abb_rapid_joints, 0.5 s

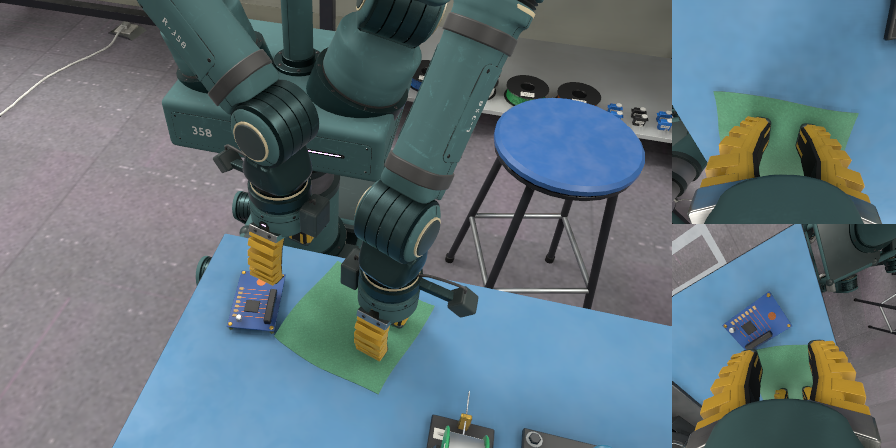R joints -24 49 17 103 -39 50 -7, 453 119 79, 0 0 -100, -96 26 0, 50. L joints 13 34 3 116 -41 34 -83, 489 255 14, 0 0 -100, 95 -30 0, 31. Torso joints 108. Camera 908 298 648, -66 -17 -73, -25 97 1
T_ROB_R: MoveAbsJ [-24.3,49.0,17.1,102.7,-39.2,50.0,-6.7], vmax, fine, tool0;
T_ROB_R: g_MoveTo 49.9;
T_ROB_L: MoveAbsJ [12.5,33.6,3.0,115.7,-40.7,34.0,-82.6], vmax, fine, tool0;
T_ROB_L: g_MoveTo 30.9;
Set_torso [107.6];

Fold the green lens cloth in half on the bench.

T_ROB_R: MoveAbsJ [-24.3,49.1,17.1,102.6,-39.1,50.1,-6.7], vmax, fine, tool0;
T_ROB_R: g_MoveTo 48.6;
T_ROB_L: MoveAbsJ [16.9,33.5,3.3,113.2,-39.2,34.7,-86.5], vmax, fine, tool0;
T_ROB_L: g_MoveTo 29.1;
